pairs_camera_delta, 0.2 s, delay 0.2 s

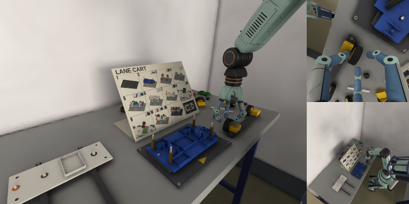R 314 71 642, 3 93 36, -64 -26 72, 47, tips 0 -32 147, 28 16 146, -27 16 147. Base. Camera 360, 0 -93 -37

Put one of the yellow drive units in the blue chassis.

position x=+0 y=+1 z=+0 rotation rx=+0.1 ry=+0.0 rz=+0.1 grip=-17 thumb thumb_x=+0 thumb_y=+13 thumb_z=+0 index index_x=-11 index_y=-6 index_z=+1 middle middle_x=+12 middle_y=-7 middle_z=+1
